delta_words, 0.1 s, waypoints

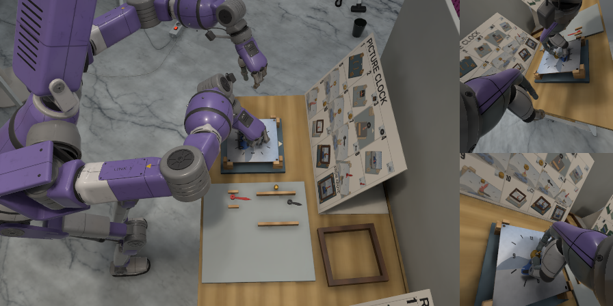R 30 1005 625, 1 100 0, 87 0 -50, 7, tips 17 31 106, 18 62 108, 7 45 63, -11 43 56. L 31 966 820, 0 100 0, -64 1 77, 16, tips 15 -25 125, 15 -68 125, 6 -43 74, -10 -41 66. Base. Camera 1043, -3 86 50, 100 4 0

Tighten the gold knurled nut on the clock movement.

R down 1 ccw 1 close 7t501509496i502490495m500500500r500500500 L right 0 close 1t500499500i500500500m500500500r500500499 B500501500
